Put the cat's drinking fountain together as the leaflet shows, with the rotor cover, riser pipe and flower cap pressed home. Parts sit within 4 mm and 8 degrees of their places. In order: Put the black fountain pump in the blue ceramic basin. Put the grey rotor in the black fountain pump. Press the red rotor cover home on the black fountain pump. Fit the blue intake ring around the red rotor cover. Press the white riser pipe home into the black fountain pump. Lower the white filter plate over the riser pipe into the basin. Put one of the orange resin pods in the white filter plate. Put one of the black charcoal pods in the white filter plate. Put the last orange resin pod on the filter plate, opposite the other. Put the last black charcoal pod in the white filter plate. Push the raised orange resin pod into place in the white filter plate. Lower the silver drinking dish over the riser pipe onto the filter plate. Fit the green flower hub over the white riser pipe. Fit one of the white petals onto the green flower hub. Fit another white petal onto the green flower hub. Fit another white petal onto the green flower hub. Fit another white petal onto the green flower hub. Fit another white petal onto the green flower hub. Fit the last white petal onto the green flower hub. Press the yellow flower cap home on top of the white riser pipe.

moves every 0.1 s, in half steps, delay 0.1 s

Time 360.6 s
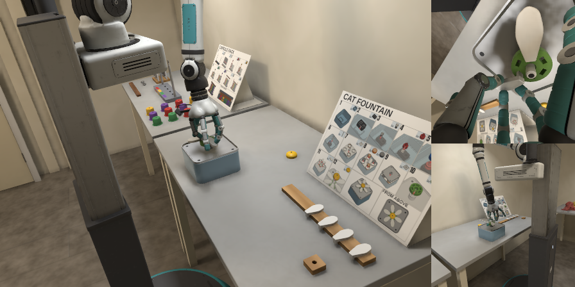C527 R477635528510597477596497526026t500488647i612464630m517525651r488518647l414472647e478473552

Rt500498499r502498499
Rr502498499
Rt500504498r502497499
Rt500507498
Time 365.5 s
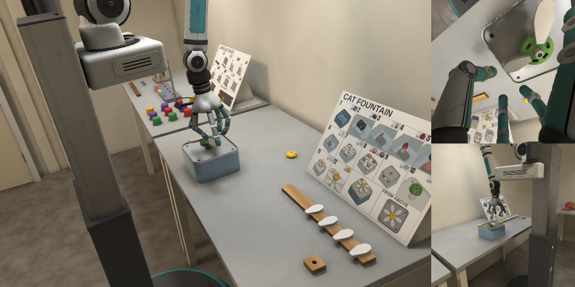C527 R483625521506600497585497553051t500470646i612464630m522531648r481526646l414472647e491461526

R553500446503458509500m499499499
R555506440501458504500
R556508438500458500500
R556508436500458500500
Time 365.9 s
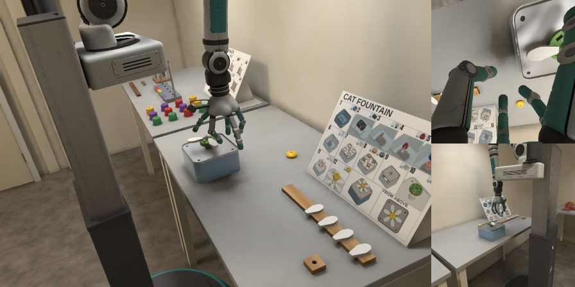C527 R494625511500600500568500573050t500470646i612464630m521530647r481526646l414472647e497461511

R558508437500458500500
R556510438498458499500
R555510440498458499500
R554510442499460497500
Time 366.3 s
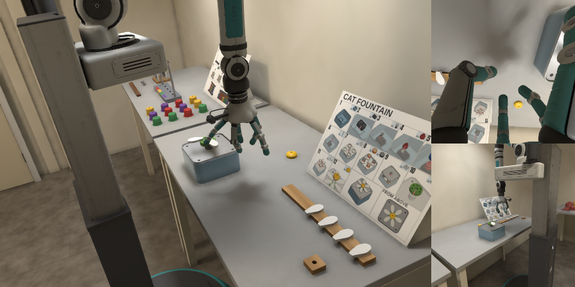C527 R508628495499600500537500593050t500470646i612464630m521530647r481526646l414472647e502464493

R554508444501460498500
R560514437500460500500
R573524431500458500500
R581536425500458500500
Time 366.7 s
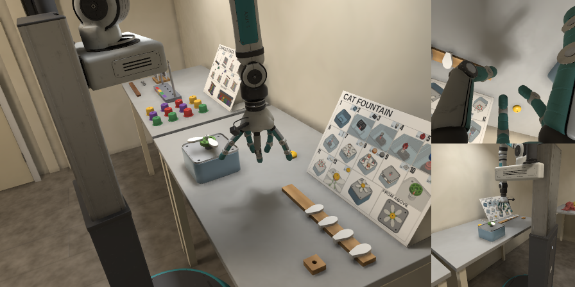C527 R521632482500600500508500600050t500470646i612464630m521530647r481526646l414472647e504470482

R585544425500458500500
R587548425501460498500
R585548426501462498500
R571548437499468497500
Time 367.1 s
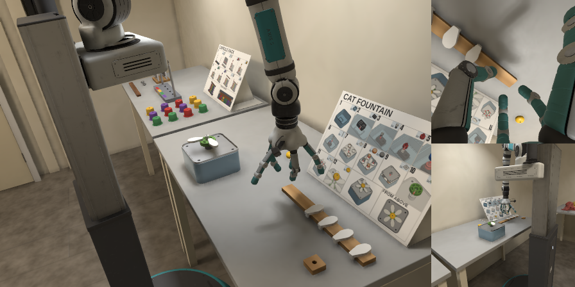C527 R537640468499600501480499598050t500470646i612464630m521530647r481526646l414472647e508480474

R551548453498478499500
R529544474498488499500
R515540486
R508534494
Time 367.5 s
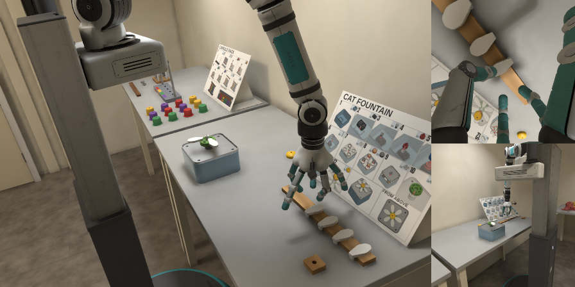C527 R550652457499600500463499593050t500470646i612464630m521530647r481526646l414472647e511498467

R503526497
R501514498
R501504498
hold
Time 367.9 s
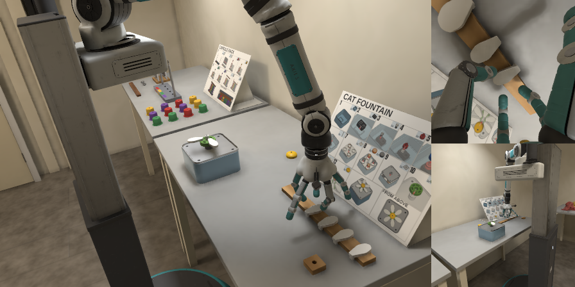C527 R551657456499600500463500593050t500470646i612464630m521530647r481526646l414472647e511502467

hold
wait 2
R497498503
hold
R497496503
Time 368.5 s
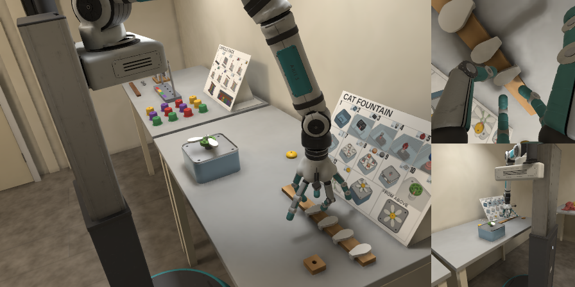C527 R551658456500600500463500593050t500470646i612464630m521530647r481526646l414472647e511502467

hold
R497498501
hold
R498500499
R498508499
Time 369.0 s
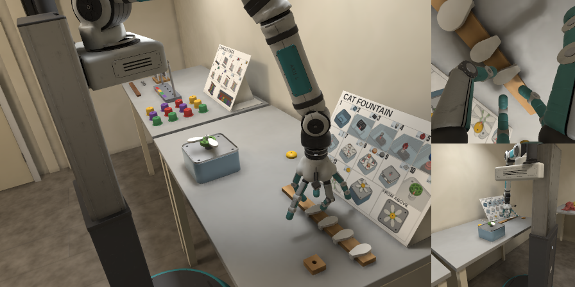C527 R551658456500600500463500593050t500470646i612464630m521530647r481526646l414472647e511502467

R498516499500498500500
R498518499
R500516500
R497512501
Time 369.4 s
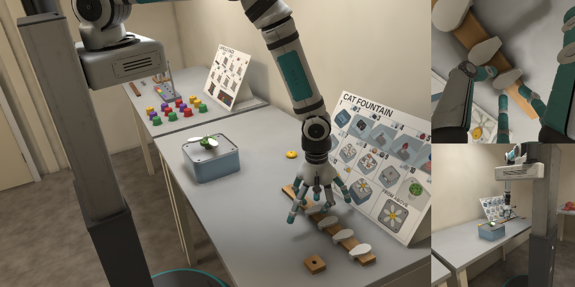C527 R552661456499600500462500593050t500470646i612464630m521530647r481526646l414472647e511505467

R498506499
R498502499
hold
R497500501
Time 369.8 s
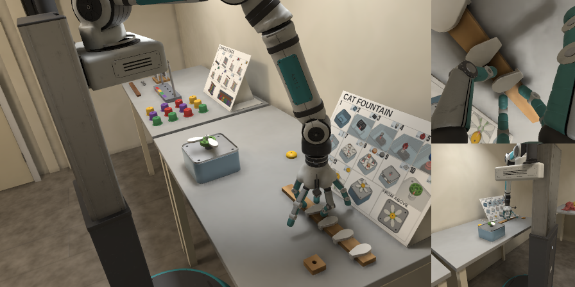C527 R551663456500600500462500593050t500470646i612464630m521530647r481526646l414472647e511507467

hold
hold
R497496501
R497494501
hold
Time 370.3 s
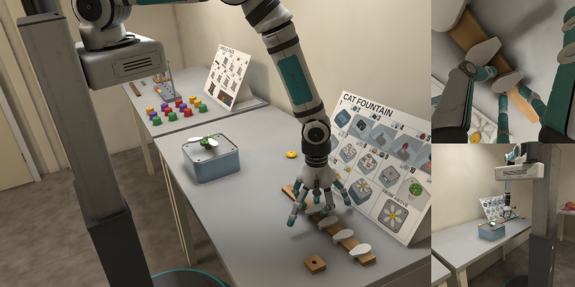C527 R551663456500600500462500593050t500470646i612464630m521530647r481526646l414472647e511507467

hold
hold
Rt500503501m499498501r501498501
hold
R498498499t500503501
